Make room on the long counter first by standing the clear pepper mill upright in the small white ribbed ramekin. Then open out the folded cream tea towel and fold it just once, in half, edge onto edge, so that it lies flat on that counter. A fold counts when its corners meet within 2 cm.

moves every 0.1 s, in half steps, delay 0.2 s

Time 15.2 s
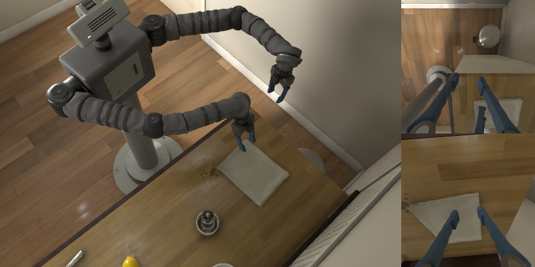C562 R548819403522595478570500571048e454752392 L579794452500600500551500414048e538746522

R500522500
hold
R500506500
hold
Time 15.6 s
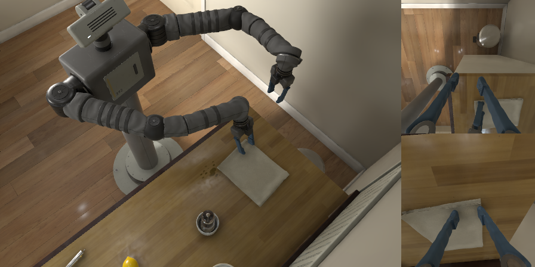C562 R548824403522595479570500571048e454756392 L579794452500600500551500414048e538746522

hold
R500500500
R500496500
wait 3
R500500500500500500493
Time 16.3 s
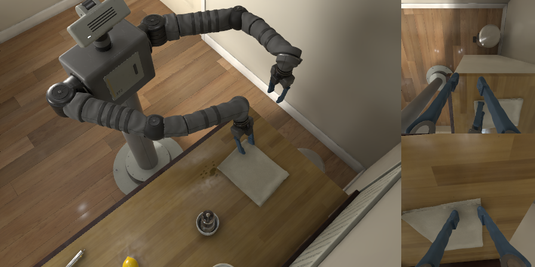C562 R548824403522595479570500571048e454756392 L579794452500600500551500414048e538746522

hold
hold
hold
hold
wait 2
